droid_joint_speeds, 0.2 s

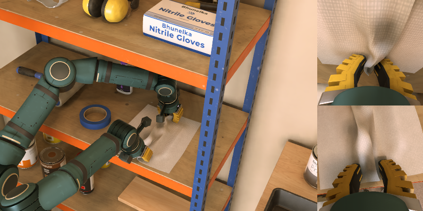R joints -48 84 51 45 125 -56 -6, 351 522 966, 1 54 -84, 100 -1 0, 34. L joints 95 38 68 75 -69 70 64, 353 746 964, 1 31 -95, -100 2 0, 19. Torso joints 13. Camera 859 -380 2006, -35 70 -63, 88 47 4

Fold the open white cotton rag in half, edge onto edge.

[0.03, -0.03, -0.01, 0.08, -0.01, 0.02, 0.04, 0.71, 0.03, -0.03, 0.01, 0.06, 0.01, -0.02, 0.02, 0.89, 0.000]
